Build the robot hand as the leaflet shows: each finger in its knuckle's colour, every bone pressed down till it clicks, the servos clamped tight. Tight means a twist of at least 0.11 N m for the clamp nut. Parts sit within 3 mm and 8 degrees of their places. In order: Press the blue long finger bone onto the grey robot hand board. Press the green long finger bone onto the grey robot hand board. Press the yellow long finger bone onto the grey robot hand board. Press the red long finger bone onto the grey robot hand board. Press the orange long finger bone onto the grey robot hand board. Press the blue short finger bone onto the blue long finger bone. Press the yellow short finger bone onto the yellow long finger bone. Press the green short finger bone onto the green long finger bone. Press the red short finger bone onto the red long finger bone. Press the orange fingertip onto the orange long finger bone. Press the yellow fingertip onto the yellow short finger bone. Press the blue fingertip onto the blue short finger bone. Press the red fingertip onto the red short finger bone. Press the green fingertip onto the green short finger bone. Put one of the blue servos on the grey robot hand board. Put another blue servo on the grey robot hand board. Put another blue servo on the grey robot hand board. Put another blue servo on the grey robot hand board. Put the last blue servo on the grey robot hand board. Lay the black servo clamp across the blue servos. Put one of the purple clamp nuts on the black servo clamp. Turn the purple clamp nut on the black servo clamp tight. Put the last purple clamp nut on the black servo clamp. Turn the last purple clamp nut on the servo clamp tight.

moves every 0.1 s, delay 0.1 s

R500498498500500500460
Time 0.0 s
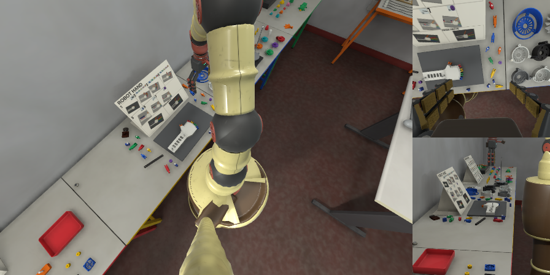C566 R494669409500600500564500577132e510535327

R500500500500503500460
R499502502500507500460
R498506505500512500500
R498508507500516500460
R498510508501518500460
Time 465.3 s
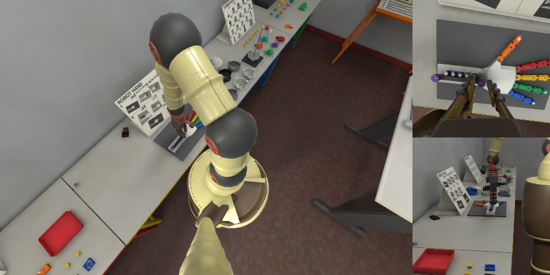C566 R465722358500600500544500590030e485554329

R501499499500500500470
hold
hold
hold
hold
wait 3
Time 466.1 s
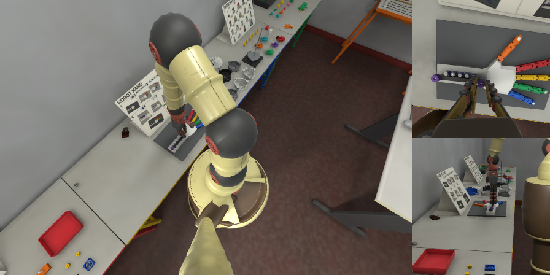C566 R465722358500600500544500590019e485554329

hold
hold
hold
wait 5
R501499500
hold
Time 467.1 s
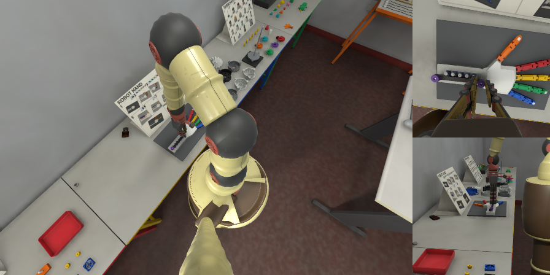C566 R465722358500600500544500590019e485554329

hold
hold
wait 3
R500499500501504500500
R500499500501518500500
R500499500501533500500
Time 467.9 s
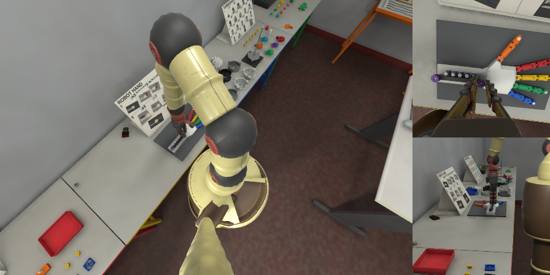C566 R465722358500600500545500589019e485554330

R501498500500541500500
R501498500500543501500
R501498500500543501500
R501498499500543500500
R501498499500543500500
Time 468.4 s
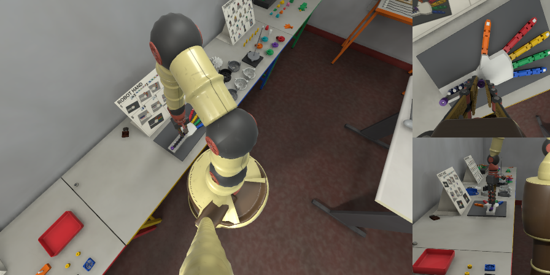C566 R465722358500600500590500543019e485554329

R501498499500543500500
R501498499500543500500
R501498499500542500500
R501498499500542500500
R501498499500543500500
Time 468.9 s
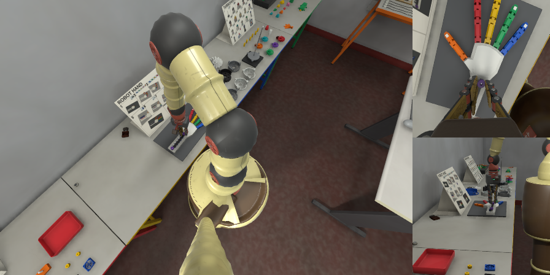C566 R465722358500600500595500470019e485554329

R501498499500543500500
R501498499500543500500
R501498499500543500500
R500498499500543500500
R500498499500543500500
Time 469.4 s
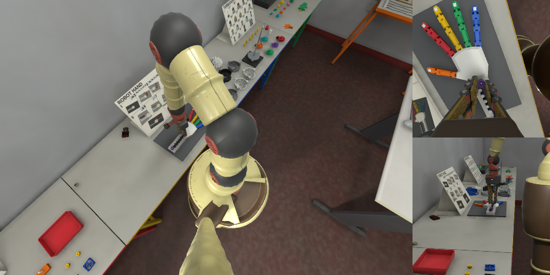C566 R465722358500600500549500413019e485554329

R501498499500543500500
R501498499500543500500
R501498499500543500500
R500498499500539500500
R500498499500525500500
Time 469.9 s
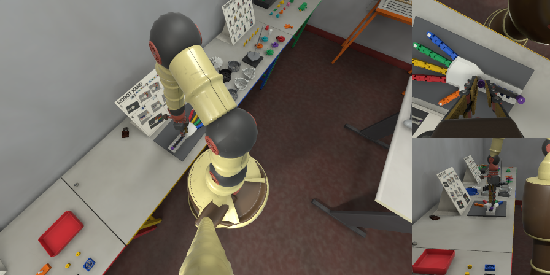C566 R465722358500600500477500403019e485554329

hold
hold
R500499499500500500515
R500499499500500500511
hold
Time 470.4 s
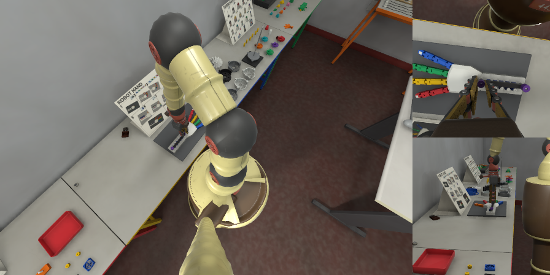C566 R465722358500600500456500410019e485554329

hold
hold
R501499500
hold
hold
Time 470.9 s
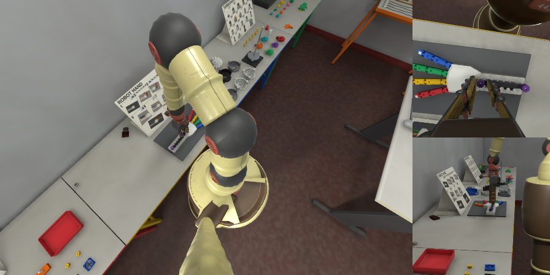C566 R465722358500600500456500410030e485554330

hold
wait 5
R501498500500497500500
R501498500500486500500
R501498500500474500500
R500499499500468500500
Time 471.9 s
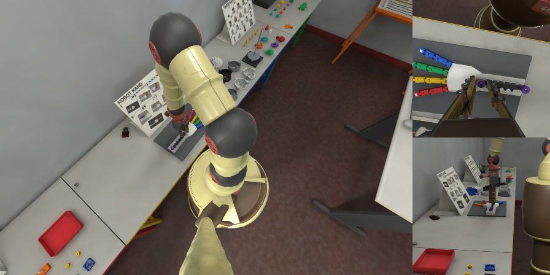C566 R465722358500600500463500407030e485554330

R500499499500467500500
R500499500500467500500
R501498500500467500500
R501498500500467500500
R501499499500467500500
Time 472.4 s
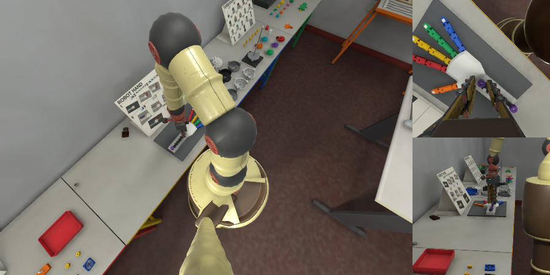C566 R465722358500600500519500402030e485554330

R501499499500466500500
R501499499500466500500
R501498500500467500500
R501498500500467500500
R501499500500467500500
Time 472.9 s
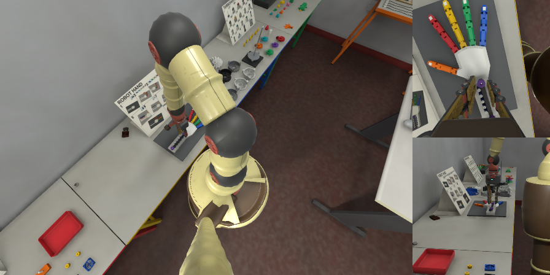C566 R465722358500600500570500428030e485554330

R501499500500467500500
R501499500500467500500
R501498500500467500500
R500498499500467500500
R500498499500467500500
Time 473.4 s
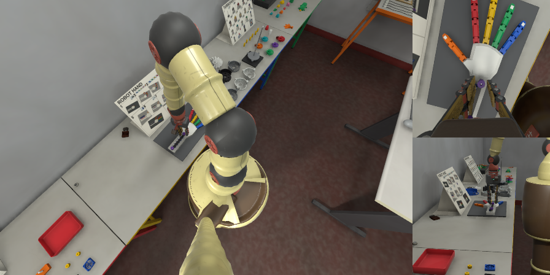C566 R465722358500600501598500478030e485554330

R501499499500467500500
R501499500500467500500
R501499500500467500500
R501498500500467500500
R501499499500467500500
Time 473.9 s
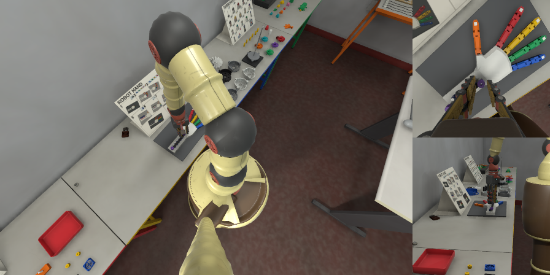C566 R465722358500600500593500536030e485554330

R501499499500467500500
R501499499500466500500
R500498500500466500500
R500498500500470500500
R501498499500481500500
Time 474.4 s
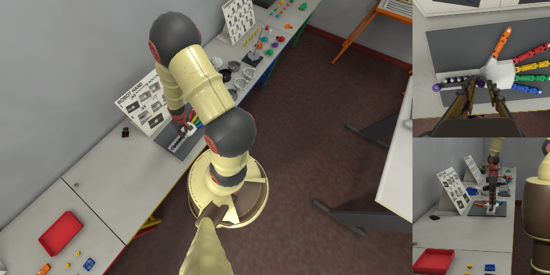C566 R465722358500600500558500581030e485554330

R501499499
hold
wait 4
R501498499500500500470
hold
hold
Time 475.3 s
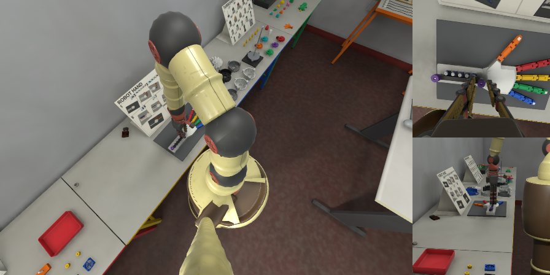C566 R465722358500600500544500590030e485554330

hold
hold
hold
hold
hold
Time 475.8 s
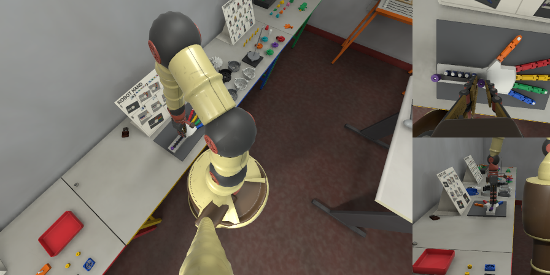C566 R465722358500600500544500590019e485554330

hold
hold
hold
hold
hold
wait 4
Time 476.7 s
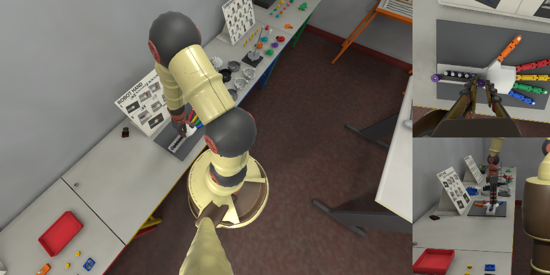C566 R465722358500600500544500590019e485554330

hold
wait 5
R501499500501504500500
R500499499501518500500
R500499499500533500500
R500499500500541501500
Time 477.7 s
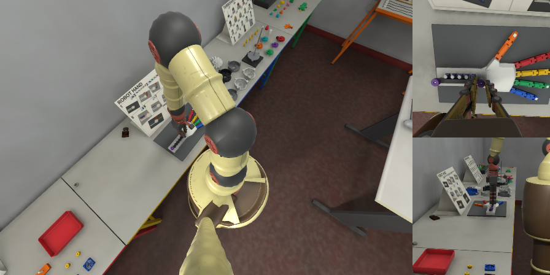C566 R465722358500600501557499582019e485554330

R501499500500543501500
R501499500500543501500
R501499500500543500500
R500498500500543500500
R500498500500543500500
